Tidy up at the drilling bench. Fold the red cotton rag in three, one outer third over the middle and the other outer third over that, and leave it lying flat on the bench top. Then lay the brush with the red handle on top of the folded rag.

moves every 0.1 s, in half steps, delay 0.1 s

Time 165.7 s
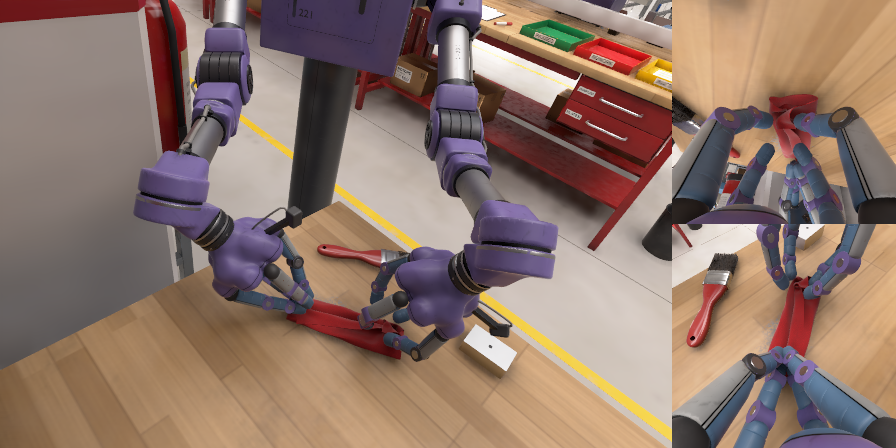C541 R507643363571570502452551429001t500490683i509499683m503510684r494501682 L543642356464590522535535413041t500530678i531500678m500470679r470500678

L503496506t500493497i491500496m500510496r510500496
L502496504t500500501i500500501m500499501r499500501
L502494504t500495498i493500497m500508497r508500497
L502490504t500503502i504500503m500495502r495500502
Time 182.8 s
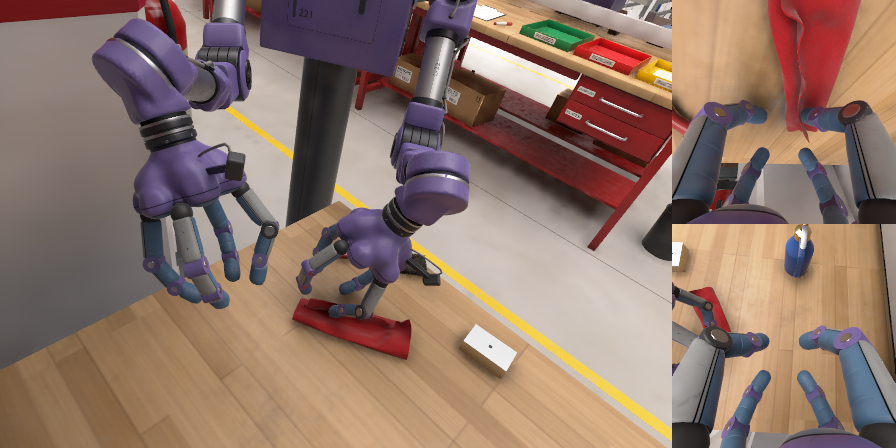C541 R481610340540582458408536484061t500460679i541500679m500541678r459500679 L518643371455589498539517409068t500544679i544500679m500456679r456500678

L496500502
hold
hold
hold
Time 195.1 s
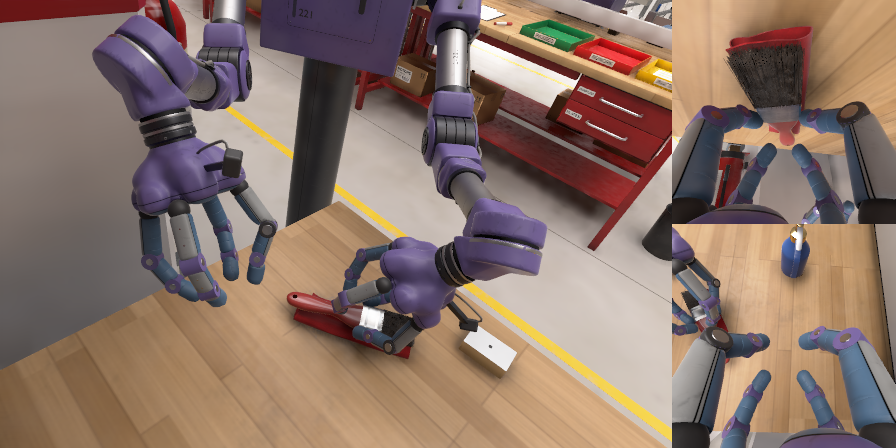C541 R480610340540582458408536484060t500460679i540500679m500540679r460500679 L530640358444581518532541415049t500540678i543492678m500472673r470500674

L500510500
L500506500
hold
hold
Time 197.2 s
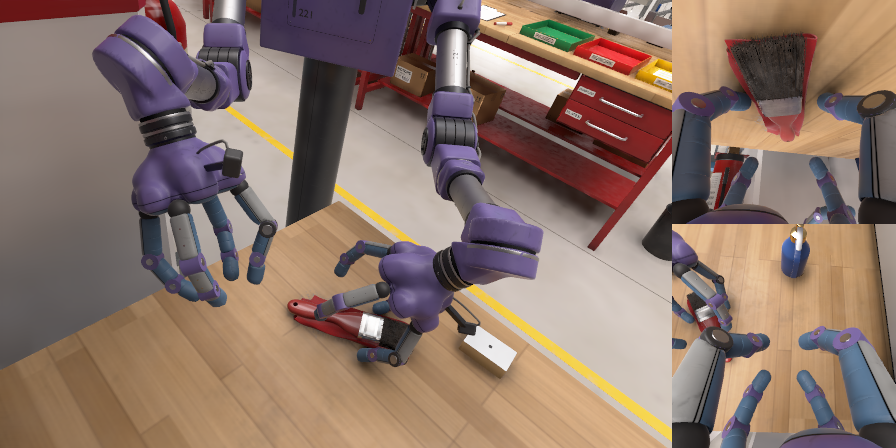C541 R480610340540582458408536484060t500460679i540500679m500540679r460500679 L530641358444581518532541415122t500572679i570501679m500430679r431500679

L496494501t500501501i499499500
L496490501t500498500
L498482500498502500500t500497500
L502474500494504501500t500497500
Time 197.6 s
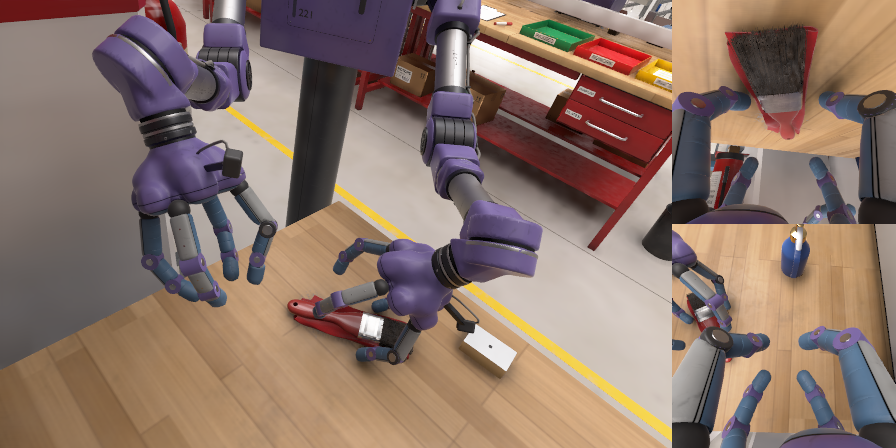C541 R480610340540582458408536484060t500460679i540500679m500540679r460500679 L529640358444581518532541415122t500572679i570500679m500430679r431500679

L510466501488506502500t500498500
L518458502484508502500
L529448502480510503500
L537438505474514501500
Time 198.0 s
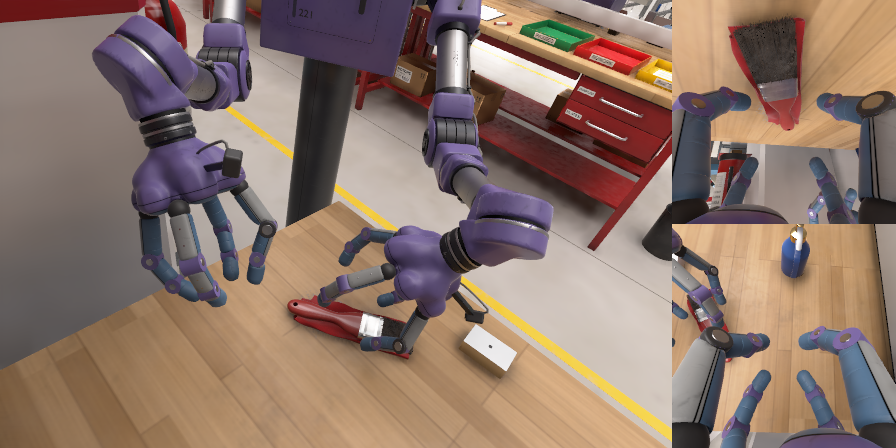C541 R480610340540582458408536484060t500460679i540500679m500540679r460500679 L532632358444582513528533410120t500570679i570500679m500430679r431500679

L546434512471514498500
L549436518471514496500
L549438522473516495500
L546442526473518493500
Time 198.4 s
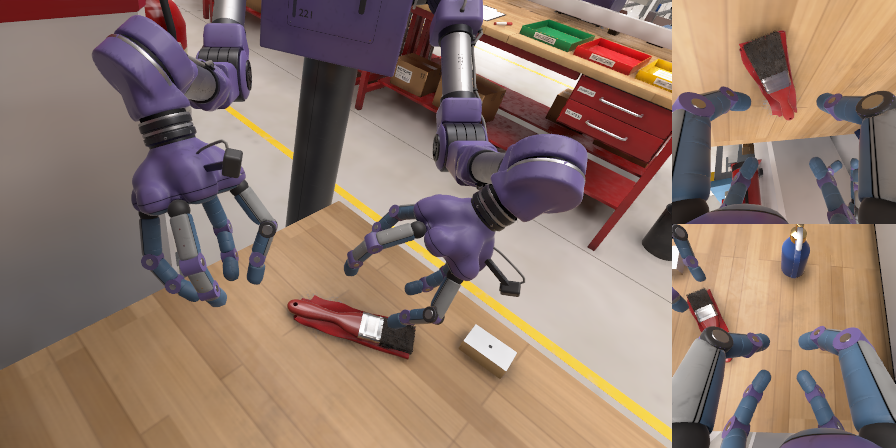C541 R480610340540582458408537484060t500460679i540500679m500540679r460500679 L541618361447585500519512402120t500570679i570500679m500430679r431500679

L542446529475518491500
L538452531477516491500
L534458530479514491500
L526466527483512492500
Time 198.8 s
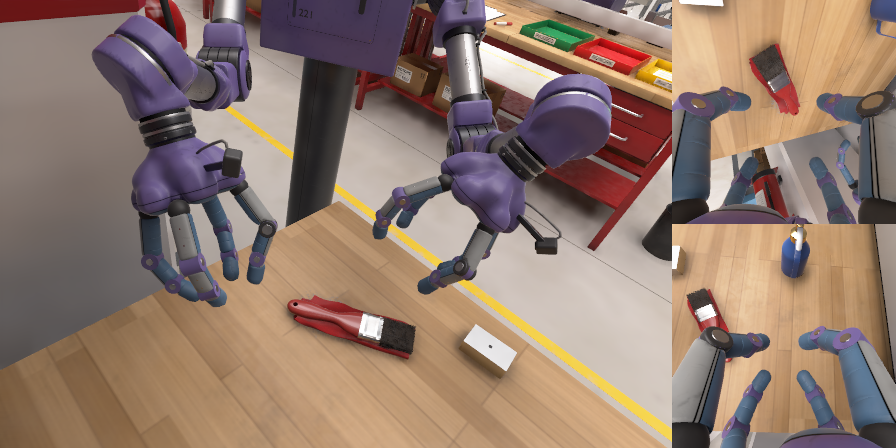C541 R480610340540582458408537484060t500460679i540500679m500540679r460500679 L550607367452587489507492401120t500570679i570500679m500430679r431500679

L519476524487512494500
L514482518491510495500
L510488513494506497500
L503496506498502498500
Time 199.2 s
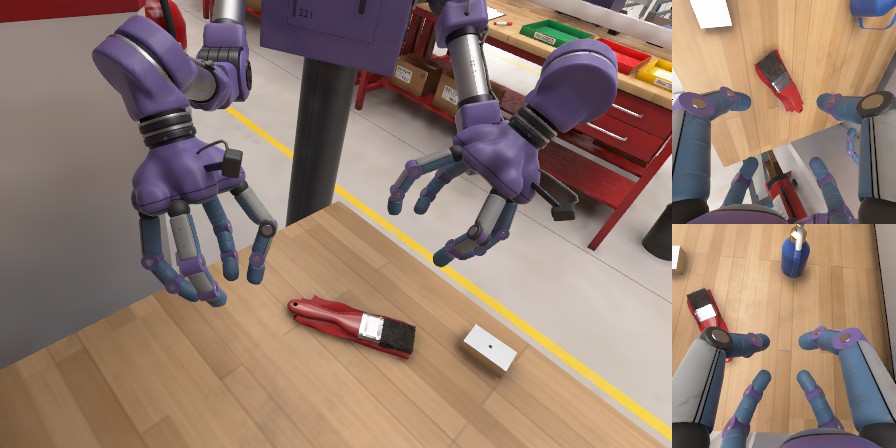C541 R480610340540582458408537484060t500460679i540500679m500540679r460500679 L554602371455588484499482402120t500570679i570500679m500430679r431500679

hold
hold
hold
hold
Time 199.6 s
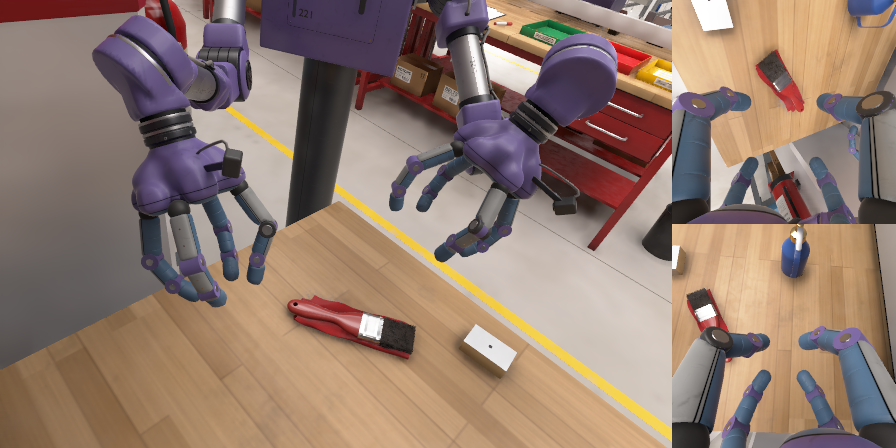C541 R480610340540582458408536484060t500460679i540500679m500540679r460500679 L554602372455588484499481402120t500570679i570500679m500430679r431500679

hold
hold
hold
hold
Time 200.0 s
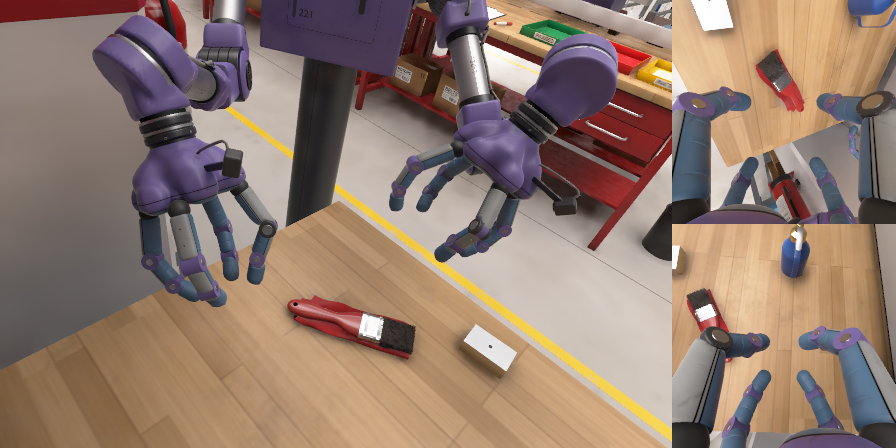C541 R480610340540582458408536484060t500460679i540500679m500540679r460500679 L554602372455588484499482402120t500570679i570500679m500430679r431500679

hold
hold
hold
hold
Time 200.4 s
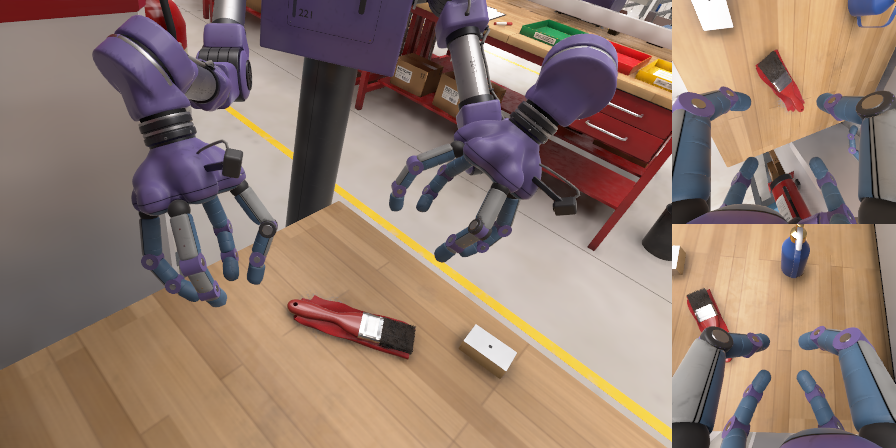C541 R480610340540582458408536484060t500460679i540500679m500540679r460500679 L554602372455588484499482402120t500570679i570500679m500430679r431500679

done
